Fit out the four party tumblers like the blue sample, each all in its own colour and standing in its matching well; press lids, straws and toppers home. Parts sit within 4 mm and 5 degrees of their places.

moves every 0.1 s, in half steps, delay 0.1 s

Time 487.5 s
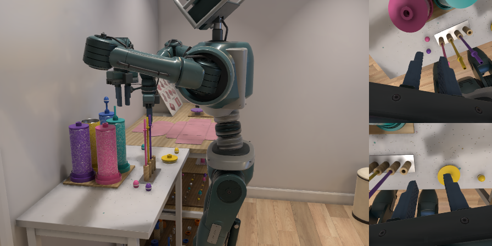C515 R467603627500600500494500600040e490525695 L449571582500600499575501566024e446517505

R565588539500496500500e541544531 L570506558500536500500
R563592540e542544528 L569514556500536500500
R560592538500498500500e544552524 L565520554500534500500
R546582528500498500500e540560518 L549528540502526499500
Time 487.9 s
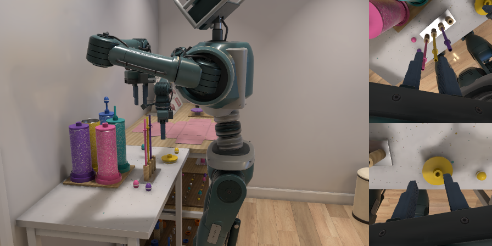C515 R481622635500600500491500600040e498535702 L463573593499600500590501544024e444517519

R528566518500498500500 L529532524
R510538508 L513524509500504500500
hold
hold
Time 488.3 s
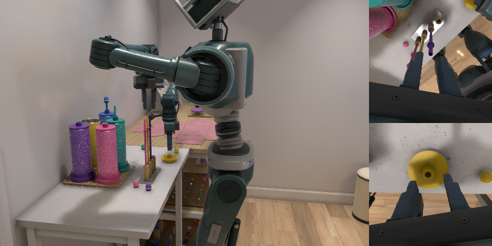C515 R486634638500600500490500599040e503544704 L469579598499600500594501535024e444519527

R501500502
L498502501
R500500500 L497512499
L499526498
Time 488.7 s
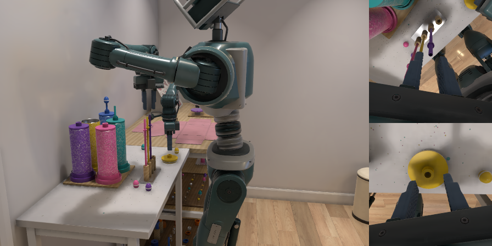C515 R486634638500600500490500599040e503544704 L469579598499600500593501535024e444519528

L501544497
L500558500
L500556500
L500542500
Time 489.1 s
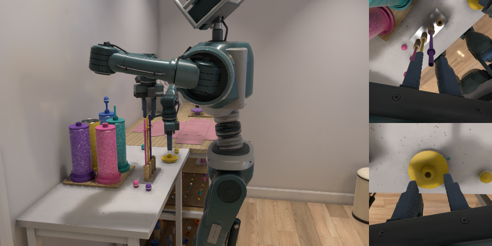C515 R486634638500600500490500599040e503544704 L469589598500600500594500535024e443524528

L500522500
hold
hold
L500500500500500500476
hold
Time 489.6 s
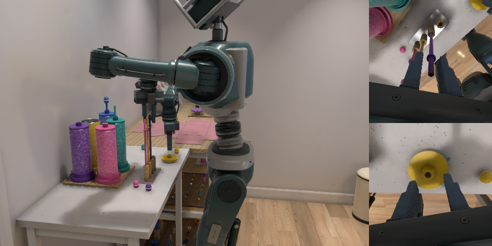C515 R486634638500600500490500599040e503544704 L469593598500600500594500535024e442527528

L500502500
hold
hold
hold
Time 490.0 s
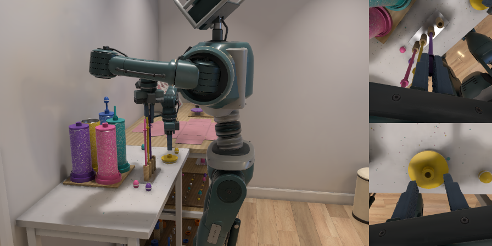C515 R486634638500600500490500599040e503544704 L469593598500600500594500535007e442527528

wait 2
L500480500
L500452500
L500418500
L500396500500498500500e512438492
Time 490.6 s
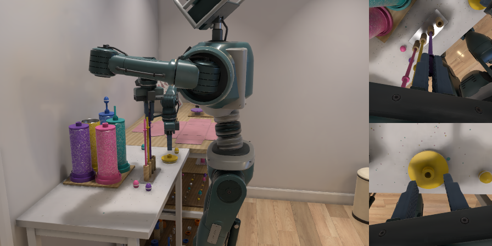C515 R486634638500600500490500599040e503544704 L469588598500600500593500535007e443525528

L494384499500490500500
L487384499500482500500
L474390493500474500500
L459396491499470498500
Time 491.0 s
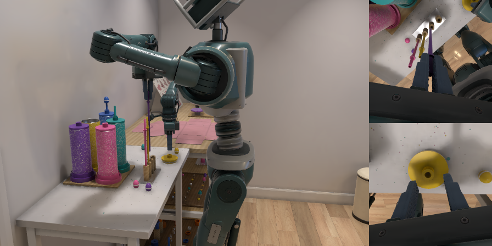C515 R486634638500600500490500599040e503544704 L468566598500600500591500542007e445513526

L442406487499468498500
L428414484500470500500
L417426482501470502500
L410434481500468500500e519460485
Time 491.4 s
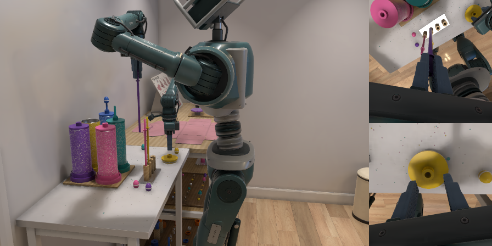C515 R486634638500600500490500599040e503544704 L456546595500600500580500561007e448505522

L404442480500468500500e522456491
L401446478499468503500e517468501
L396454478499468503500e508486512
L393462478500470500500e503492524
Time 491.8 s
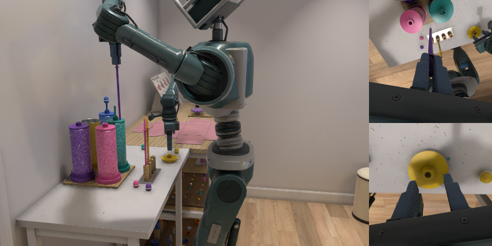C515 R486634638500600500490500599040e503544704 L437533591500600500564500577007e452498520

L391468477500470500500
L393476478499468503500
L402492479499470503500
L415512483499476503500
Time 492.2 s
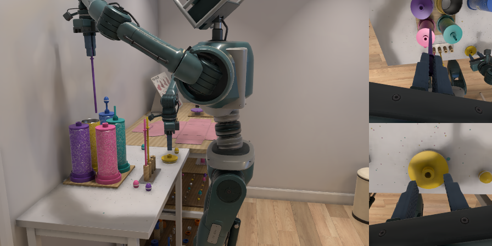C515 R486634638500600500490500599040e503544704 L415525586501600500545499589007e452497527

L443530489498484501500
L469540496498492501500
L488530500
hold
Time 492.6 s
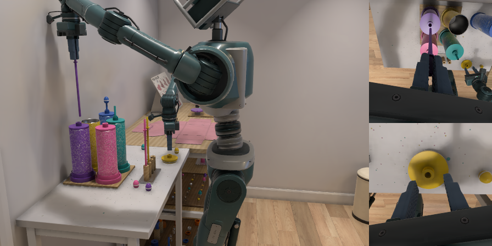C515 R486634638500600500490500599040e503544704 L402530583500600500533500594007e451500533

hold
hold
L498506501
L497512499
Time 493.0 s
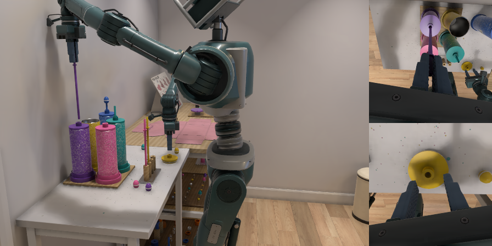C515 R486634638500600500490500599040e503544704 L402531583500600500533500594007e451501532

L497518499
L497518499
L497518499
L500516500
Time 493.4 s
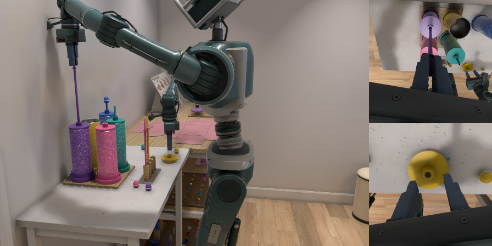C515 R486634638500600500490500599040e503544704 L401535583500600500533500594007e450503531

L500510500
hold
hold
hold
R498520497 L500518500
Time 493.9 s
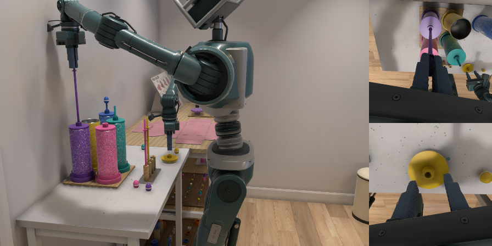C515 R486634638500600500490500599040e503544704 L401537583500600500533500594007e449503530

R496540493 L500542500
R497550495e489534490 L497572499
R499544498500500500469e503540493 L497592499
R500528500e505528497 L500602500
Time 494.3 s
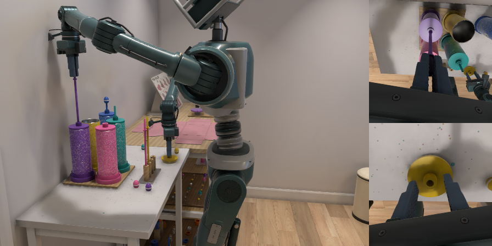C515 R485641637500600500490500599040e501548702 L401547583500600500533500594007e447507527

R500512500 L501602502
L500602500
R500500500 L500604500e489540486
L498596501
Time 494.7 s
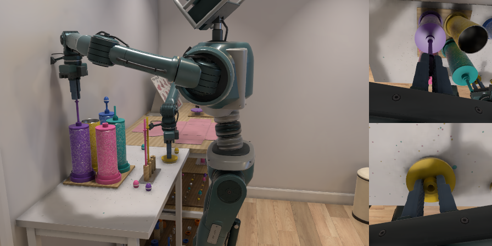C515 R485644637500600500490500599020e502552702 L401569583500600500533500594007e444517522

L498580501
L500558500
L500538500
L500524500
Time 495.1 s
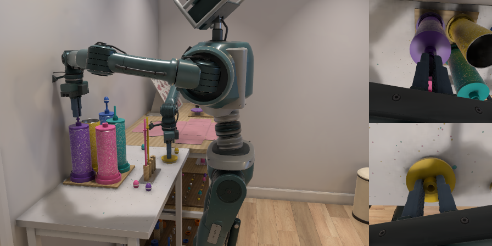C515 R485644637500600500490500599020e501552702 L401584583500600500533500594007e443524521

L500520500
L500514500
hold
L497514499500498500500
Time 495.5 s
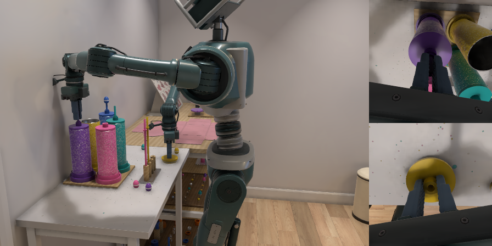C515 R486644637500600500490500599020e502552702 L401586583500600500533500594007e442525521

hold
hold
L500514500
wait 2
R496500500
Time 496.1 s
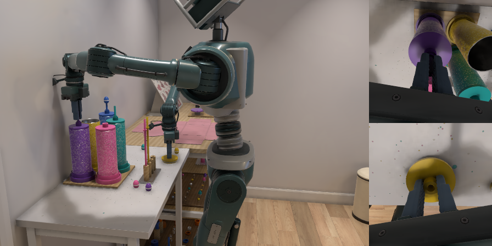C515 R486644637500600500490500599020e501552702 L401586583500600500532500595007e442525521

hold
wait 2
L499508498
L499504498500500500514
L498504501500500500513
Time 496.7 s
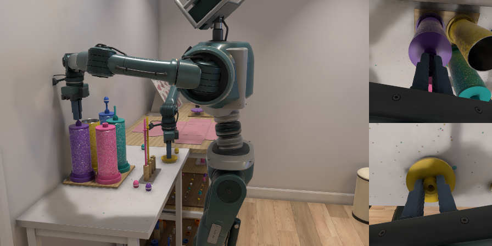C515 R485644637500600500490500599020e501552702 L401586583500600500532500595007e442525521

R500500500
hold
R500496500 L500494500
R500478500 L500478500
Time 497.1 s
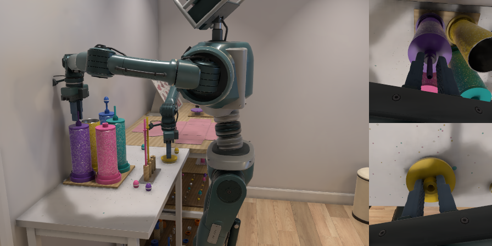C515 R485644637500600500490500599020e501552702 L401586584500600500532500595020e442526521

R496456500 L502456499500502500500
R486428500 L509430499500510500500
R472408501 L519414500500518500504
R453404501 L539418499500526500500
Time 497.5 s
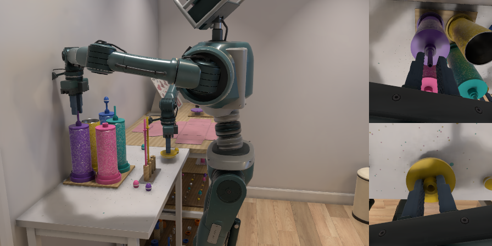C515 R484635637500600500490500599020e503547703 L402578583500600500535500594020e443522520

R436410503 L563436495500530500500
R422422504 L586462493499534498500
R413428505 L598480494499536498500e511478458
R409436503 L606498495499536498500e510484460
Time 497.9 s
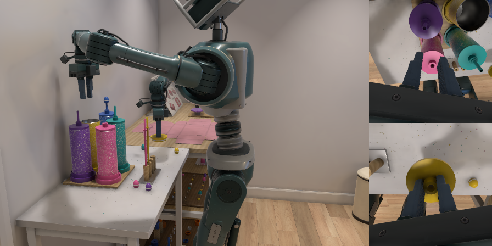C515 R471616638500600500490500600020e502538704 L414564583499600500554500584024e445514514

R404440502 L608508495500538500500
R404442495e457466473 L606516495500538500500
R407442488 L604520493499536498500
R409440480 L606526495499536498500
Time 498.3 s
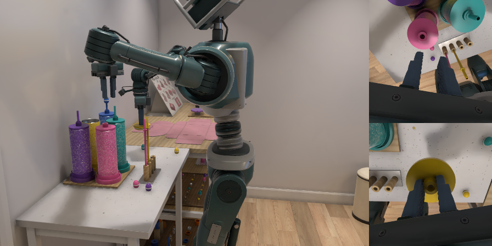C515 R452604638500600500490500600020e494531699 L436565582499600500574501567024e447512507

R411442471 L604530496499536498500
R412440461 L599536496499536498500e496506505
R414440455 L592544496501534497500e495510510
R419442447 L564546497501524497500
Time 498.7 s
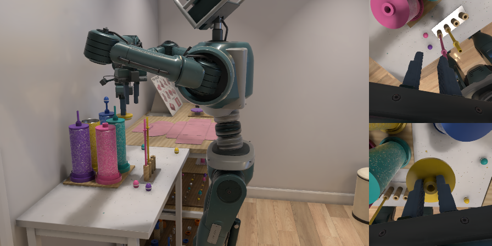C515 R434591632501600500490500600020e483526689 L457571580499600500589501546024e447513506

R423444442 L534540497
R423450435 L512524500
R425460434 L504510500500500500500
R433484443499500503500
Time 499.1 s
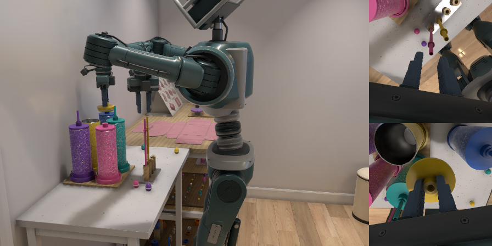C515 R417580620501600500490500600020e471522673 L466578580500600500593500536024e445516508

R446506456
R467530474
R483540487
R493528497
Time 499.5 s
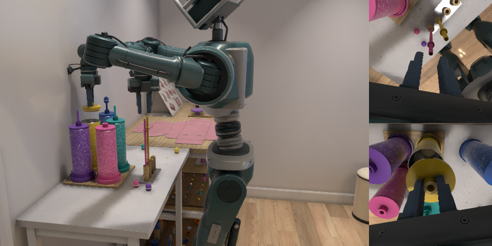C515 R406580610500600500490500600020e464523659 L467579580500600500593500536024e445516508

R500512500
hold
hold
hold
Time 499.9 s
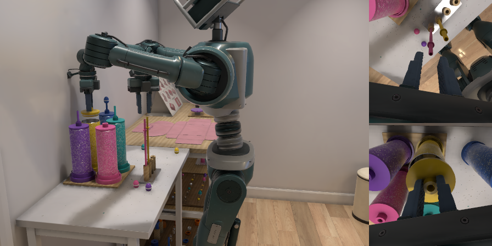C515 R406584609500600500490500600020e464525659 L467579580500600500593500536024e445516508

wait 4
R501510497 L500514500
R503522493 L500532500
R503528493 L500550500
R501526497 L500560500
